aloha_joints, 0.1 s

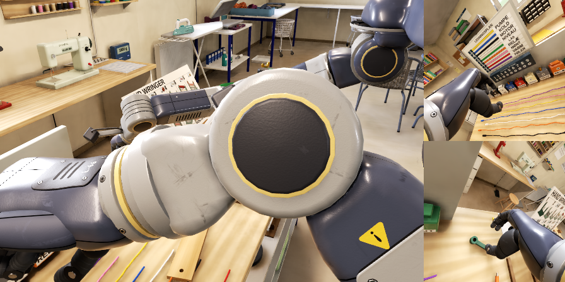R joints 11 66 -67 51 19 -86 84, 671 -167 118, 1 -2 -100, 68 -74 2, 42, tips 15 18 124, 24 75 125, 7 76 125, -10 40 66, -22 39 60. L joints 87 77 -59 116 67 -65 22, 490 364 385, 42 0 -91, -91 0 -42, 21, tips 15 -22 124, 15 -72 125, 7 -44 74, -10 -41 65, -22 -39 59. Torso joints 679. Base. Camera 314 531 600, 15 -87 -47, -99 -16 0
[1.526, 1.344, -1.033, 2.017, 1.166, -1.138, 0.393, 0.22, 0.015, -0.022, 0.124, 0.015, -0.072, 0.125, 0.007, -0.044, 0.074, -0.010, -0.041, 0.065, -0.022, -0.039, 0.059, 0.190, 1.146, -1.176, 0.896, 0.337, -1.504, 1.461, 0.44, 0.015, 0.018, 0.124, 0.024, 0.075, 0.125, 0.007, 0.076, 0.125, -0.010, 0.040, 0.066, -0.022, 0.039, 0.060, 0.679, 0.000, 0.000, 0.000]

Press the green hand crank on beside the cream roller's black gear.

[1.527, 1.343, -1.033, 2.019, 1.166, -1.138, 0.393, 0.22, 0.015, -0.021, 0.124, 0.015, -0.072, 0.125, 0.007, -0.044, 0.075, -0.010, -0.041, 0.065, -0.021, -0.039, 0.059, 0.153, 1.152, -1.163, 0.828, 0.347, -1.475, 1.473, 0.44, 0.015, 0.018, 0.124, 0.024, 0.075, 0.126, 0.007, 0.075, 0.125, -0.010, 0.040, 0.067, -0.021, 0.039, 0.060, 0.679, 0.000, 0.000, 0.000]
